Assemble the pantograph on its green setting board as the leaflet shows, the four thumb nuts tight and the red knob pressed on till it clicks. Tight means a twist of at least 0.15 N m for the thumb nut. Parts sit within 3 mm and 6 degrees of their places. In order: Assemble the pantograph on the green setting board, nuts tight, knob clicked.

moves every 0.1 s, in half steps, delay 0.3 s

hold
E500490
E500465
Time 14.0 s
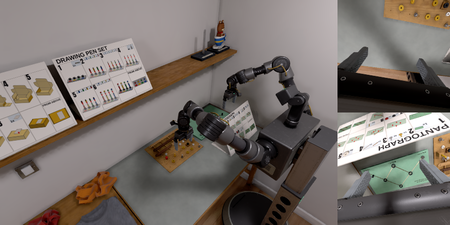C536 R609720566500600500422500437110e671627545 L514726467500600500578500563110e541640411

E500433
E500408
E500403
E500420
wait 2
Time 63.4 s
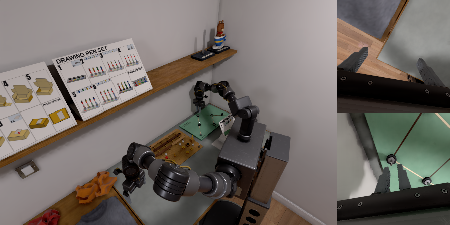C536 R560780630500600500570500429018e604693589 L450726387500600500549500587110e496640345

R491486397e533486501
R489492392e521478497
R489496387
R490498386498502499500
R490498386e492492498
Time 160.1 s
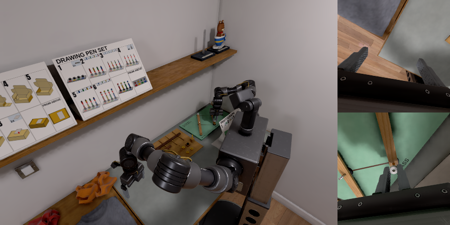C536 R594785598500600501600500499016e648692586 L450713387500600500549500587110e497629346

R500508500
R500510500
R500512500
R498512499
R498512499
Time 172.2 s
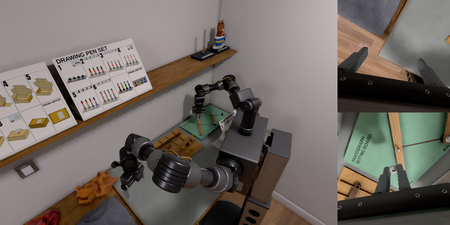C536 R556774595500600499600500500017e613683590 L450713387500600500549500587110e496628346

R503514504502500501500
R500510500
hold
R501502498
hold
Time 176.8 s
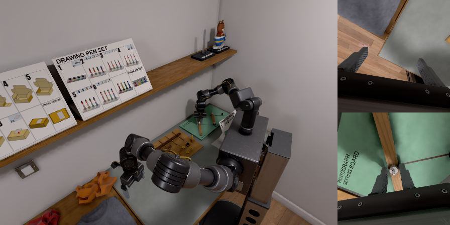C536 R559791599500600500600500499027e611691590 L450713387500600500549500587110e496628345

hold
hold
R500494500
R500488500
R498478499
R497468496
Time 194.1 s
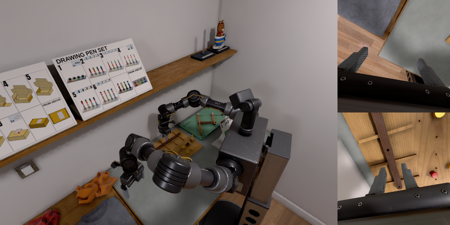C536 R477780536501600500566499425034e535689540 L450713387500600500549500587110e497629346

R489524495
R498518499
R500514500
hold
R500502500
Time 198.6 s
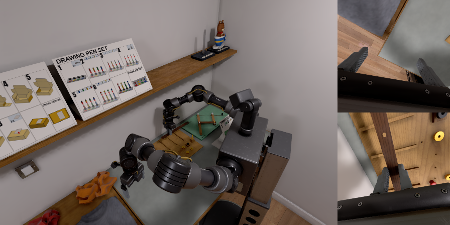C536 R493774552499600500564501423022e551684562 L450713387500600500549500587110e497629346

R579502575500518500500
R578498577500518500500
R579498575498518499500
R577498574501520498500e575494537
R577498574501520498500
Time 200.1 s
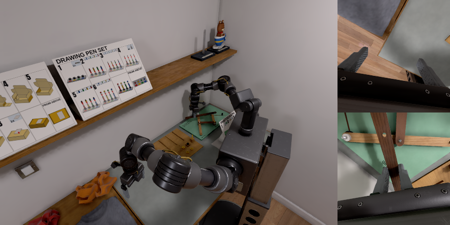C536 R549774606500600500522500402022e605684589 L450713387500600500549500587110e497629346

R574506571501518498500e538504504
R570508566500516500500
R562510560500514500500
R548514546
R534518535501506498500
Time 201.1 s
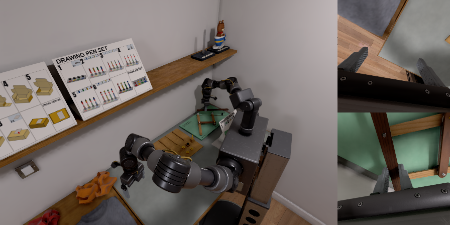C536 R577779633501600500500500400022e616689591 L450713387500600500549500587110e497628346

R498508499
hold
hold
hold
hold
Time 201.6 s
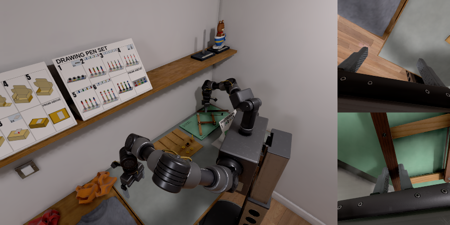C536 R578783633501600500500500400022e615691591 L450713387500600500549500587110e497628346

hold
R500502500
R500504500
R500506500
R500506500
R501508498
R501508498
R503508499
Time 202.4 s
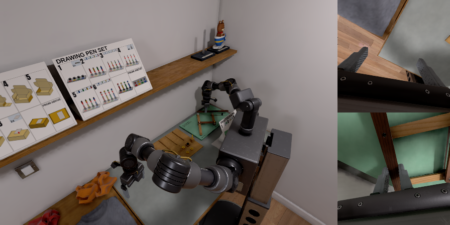C536 R577784634501600500500500400022e614691591 L450713387500600500549500587110e497628346

R502506501
R500506500
R500506500
R500506500
R500506500
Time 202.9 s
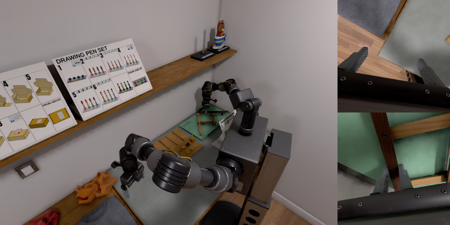C536 R578786633501600500500500400022e614692591 L450713387500600500549500587110e497628346

R500506500
R500506500
R500506500
R501506498
R501506498
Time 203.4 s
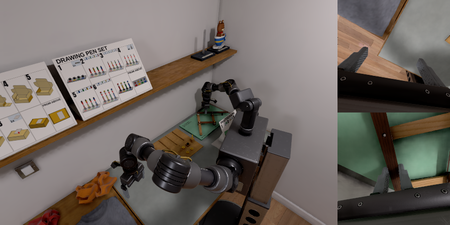C536 R578787634501600500500500400022e614693591 L450713387500600500549500587110e497628346

R500506500
R500504500
R500504500
R500504500
R500504500
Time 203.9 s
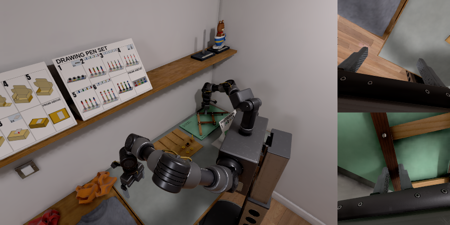C536 R578789633501600500500500400022e614694591 L450713387500600500549500587110e497628346

R500504500500500500500
hold
hold
R500500500
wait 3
R500500500500500500514
R500500500500500500512
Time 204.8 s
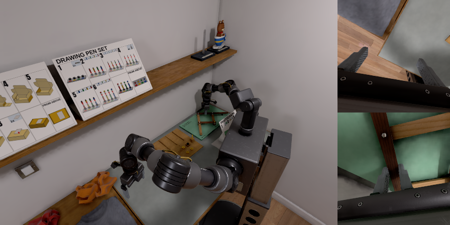C536 R578789633500600500500500400022e614694591 L450713387500600500549500587110e496628346

hold
hold
R500500500
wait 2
R500496500
R501492498
R499482497
R498470495
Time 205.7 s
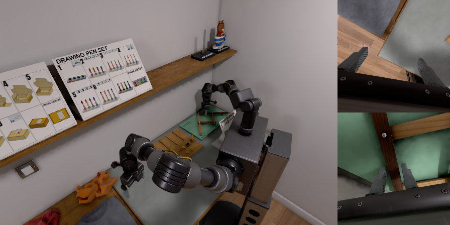C536 R578789633500600500500500400034e614694591 L450713387500600500549500587110e497628346

R493460483500496500500
R488458470500492500500
R482460451500486500500
R478464437500482500500
R469472424500476500500
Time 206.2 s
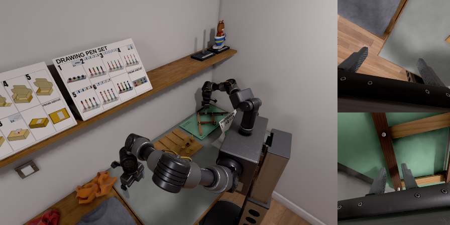C536 R577783631500600500501500400034e617690591 L450713387500600500549500587110e496628346

R466480416500472500500
R463488412498468499500e503486499
R463492412497464501500
R463494412497462501500
R465496413498460499500
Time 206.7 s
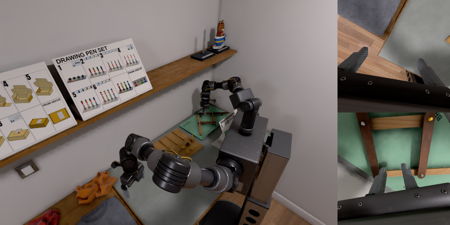C536 R570776615500600501519501402034e622687590 L450713387500600500549500587110e497628346

R465498413498460499500
R464500415500460500500
R463500412500460500500e461490498
R463500412500460500500
R463500412498460499500
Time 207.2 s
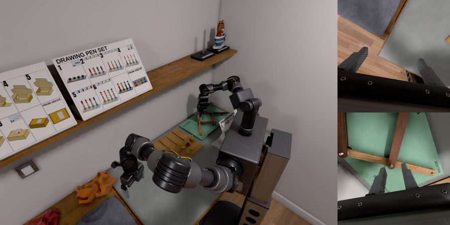C536 R561775594500600500550500413034e617685590 L450713387500600500549500587110e497629346

R465500413497460501500
R462500414497460501500e440490490
R464500415500460500500
R463498412500460500500
R462498410500460500500
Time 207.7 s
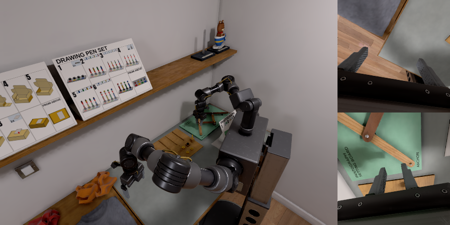C536 R552775573500600500576501435034e604683589 L450713387500600500549500587110e497629346

R463500408498460499500
R465504409498460499500
R467506405498460499500e414496466
R469506406500460500500
R469510411500464500500
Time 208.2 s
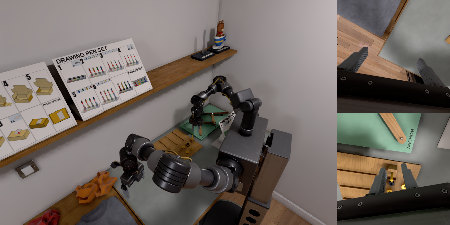C536 R543775551500600500593500464034e585682584 L450713387500600500549500587110e497629346

R472516421499470502500
R477526435497478501500
R484530452500484500500
R491536469500492500500
R494538481
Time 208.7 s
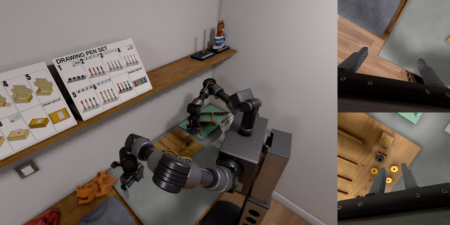C536 R536778530500600500600500493034e566684574 L450713387500600500549500587110e497629346

R497536492
R499528497e493514496
R500518500
R500510500
R502506501
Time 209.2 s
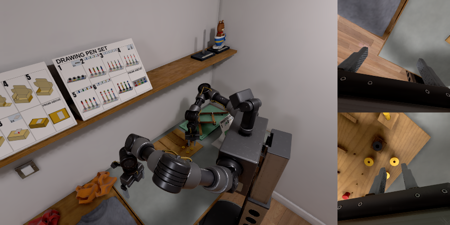C536 R534787524500600500600500499034e560690571 L450713387500600500549500587110e497629346

R500502500
hold
R500500500
hold
hold
R500502500
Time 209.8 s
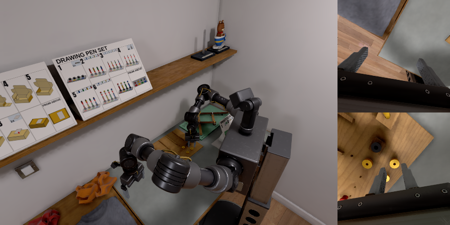C536 R534789524500600500600500498034e560691570 L450713387500600500549500587110e496628346

R502506501
R502510501
R502510501
R500510500
R500512500
R501514498
R503514499
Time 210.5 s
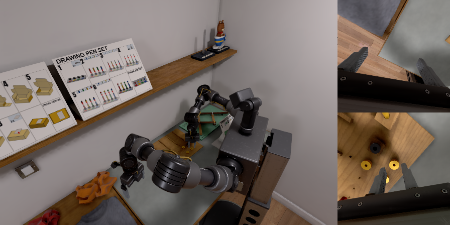C536 R534790524500600500600500498034e560693570 L450713387500600500549500587110e496628346

R503512499
R502512501
R500512500
R500512500
R500512500
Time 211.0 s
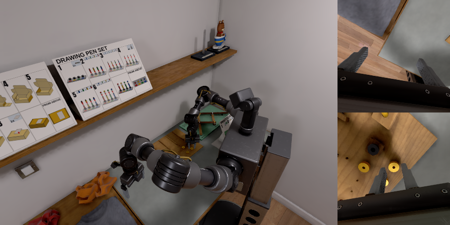C536 R534794524500600500600500498034e560695570 L450713387500600500549500587110e496628346

R502512501
R500508500
R500504500
hold
hold
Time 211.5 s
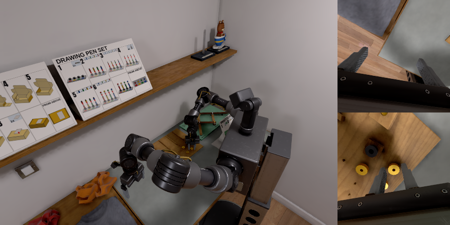C536 R534797524500600500600500498034e560698570 L450713387500600500549500587110e496628346

hold
R500500500500498500466
hold
hold
hold
R502498501
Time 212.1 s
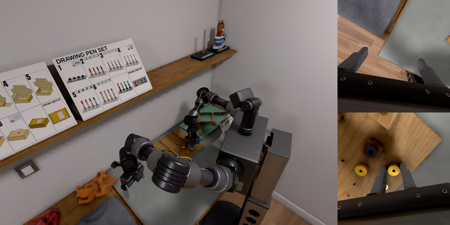C536 R534797524500600500600500499024e560698570 L450713387500600500549500587110e496628346

R502494501
R500484500
R500474500
R500464500
R500456500
R500450504
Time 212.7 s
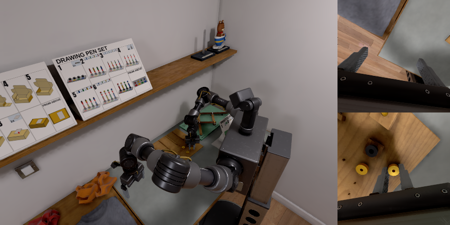C536 R534794524500600500600500499023e560696570 L450713387500600500549500587110e496628346

R505448512499498497500
R509448522499494497500
R513448533500488500500
R518454545500484500500e547458526
R523462556500478500500
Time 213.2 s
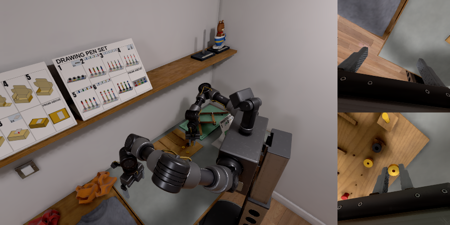C536 R535782526500600500600500501023e563687573 L450713387500600500549500587110e496628346

R524472568500474500500
R527478576500468500500
R528486583500464500500
R531490587500462500500
R529494590500460500500e576492527
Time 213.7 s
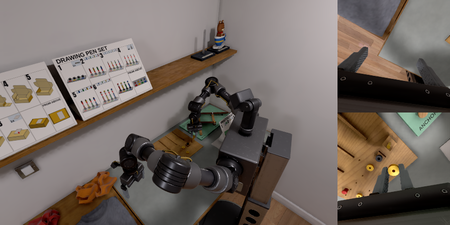C536 R540774540500600500598500520023e578680580 L450713387500600500549500587110e497629346

R529494590502458501500
R527496589502458501500
R527496589502460501500
R527496589501460498500
R528496592501458498500
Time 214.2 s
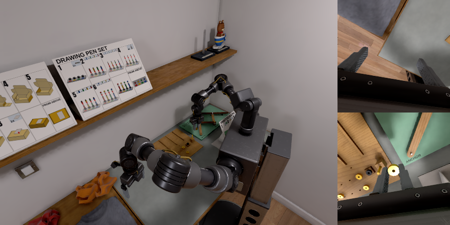C536 R547772562500600500585500552023e597679587 L450713387500600500549500587110e496628346

R527496589500458500500
R526496587502462501500
R526498582502466501500e535496502
R525502575502472501500
R521506562500480500500
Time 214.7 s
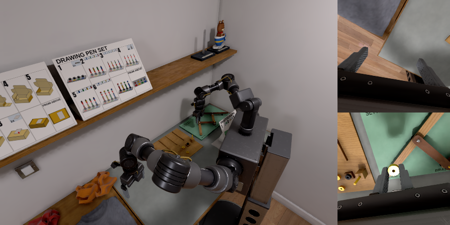C536 R554771583500600500563500577023e610680589 L450713387500600500549500587110e496628346

R516512548500488500500
R511516532
R508518520
R504514509
R501510503
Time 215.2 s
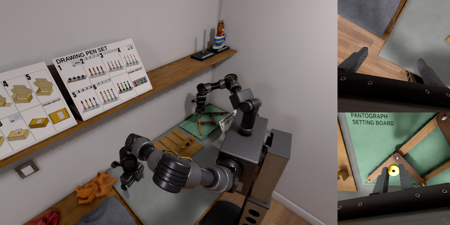C536 R558773598500600499551500586023e614681590 L450713387500600500549500587110e497629346

hold
R501502498
R501500498
hold
hold
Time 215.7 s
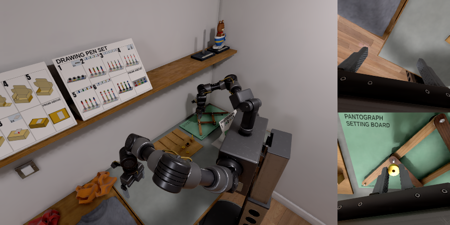C536 R559776599500600500551500586023e614682590 L450713387500600500549500587110e497629346

hold
R500502500
R500504500
R500506500
R500510500
R501512498
R501512498
R500510500
R500510500
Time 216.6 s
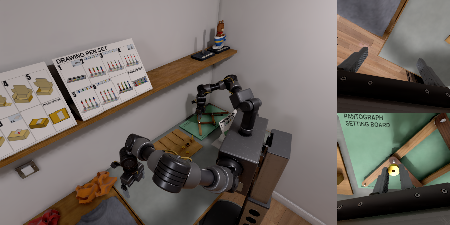C536 R559777599500600500551500586023e614683590 L450713387500600500549500587110e497629346

R500512500
R500512500
R502512501
R500510500
R500510500
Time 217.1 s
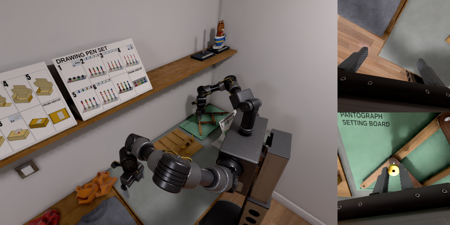C536 R559780599500600500551500586023e613684590 L450713387500600500549500587110e497629346

R500510500
R501510498
R501510498e504514502
hold
R502504501
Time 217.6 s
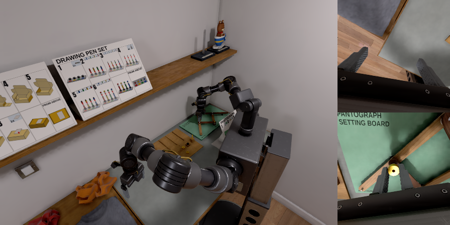C536 R559783599500600500551500586023e613686590 L450713387500600500549500587110e497629346

R500502500
R500504500
hold
R500504500
hold
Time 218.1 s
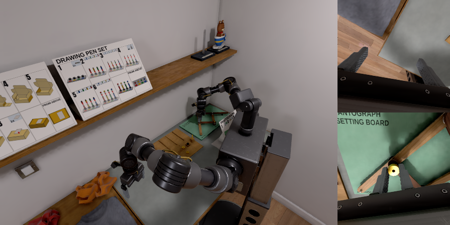C536 R559784599500600500551500586023e613688590 L450713387500600500549500587110e497629346

R500504500
hold
R500504500
hold
R500504500
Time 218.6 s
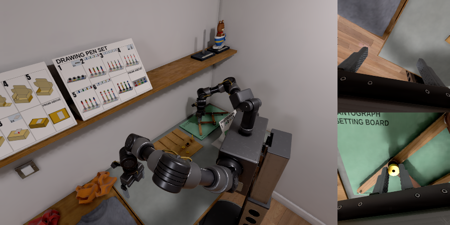C536 R559785599500600500551500586023e613688590 L450713387500600500549500587110e497629346

hold
R500502500
R500502500
hold
hold
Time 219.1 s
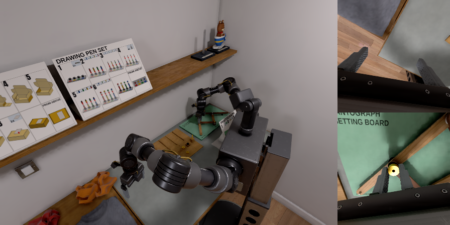C536 R559786599500600500551500586023e612688590 L450713387500600500549500587110e497629346

R500500500
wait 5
R500500500500510500500
R500502500500528500500
R500502500500554500500
R500502500500580500500
R500502500500596500500
R500504500500602500500
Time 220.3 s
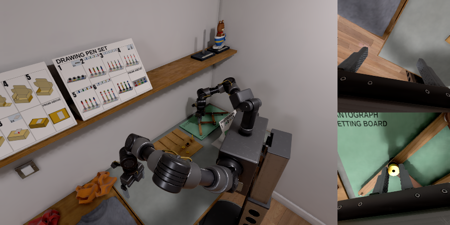C536 R559786599500600500561500580023e613689590 L450713387500600500549500587110e497629346

R500502500500604500500
R502502501500606500500
R502502501500604500500
R502504501500604500500
R502502501498604499500
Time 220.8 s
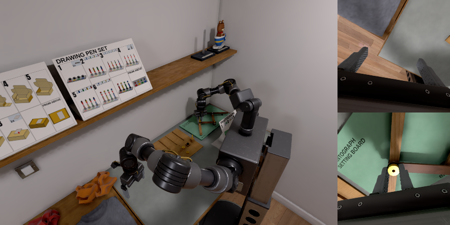C536 R559786598500600500599500511023e614692591 L450713387500600500549500587110e497629346

R502502501498604499500
R502502501498604499500
R502504501501604498500
R503504499501604498500
R503502499500604500500
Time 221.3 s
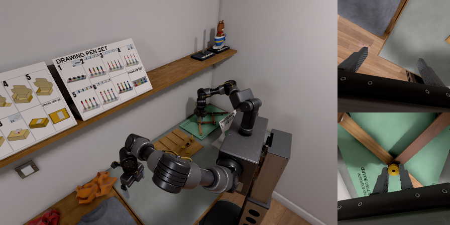C536 R559786599500600500572500431023e615695591 L450713387500600500549500587110e497629346

R503502499500604500500
R502502501498604499500
R503504499498602499500
R501502498498602499500
R501502498500594500500
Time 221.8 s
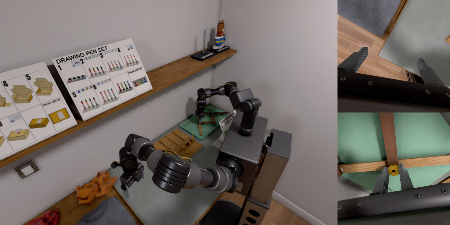C536 R559786599499600500493500400023e616698591 L450713387500600500549500587110e497629346

R500504500500576500500
R500504500500548500500
R502504501498524499500
hold
R502502501500500500500
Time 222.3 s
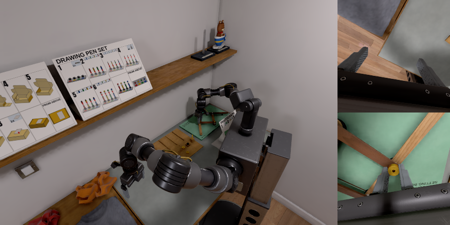C536 R559786598500600500427500432023e616700590 L450713387500600500549500587110e497629346

hold
hold
R500502500500498500504
hold
hold
